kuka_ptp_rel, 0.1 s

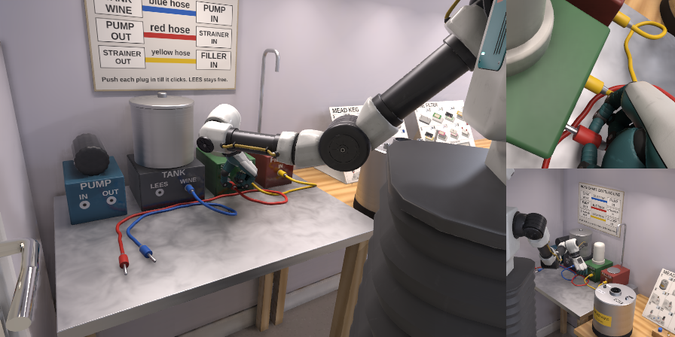R joints 34 4 55 -19 -98 132, 517 -344 40, 28 9 -96, -65 -72 -26, 4, tips 17 33 106, 18 59 108, 7 45 62, -10 43 56, -22 42 51. Torso joints 430. Base. Camera 188 446 433, 30 -88 -35, -94 -34 6

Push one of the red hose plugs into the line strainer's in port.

PTP_REL {A1 0.44, A2 0.15, A3 -0.79, A4 0.11, A5 0.37, A6 0.00}
GRIP(0.0)
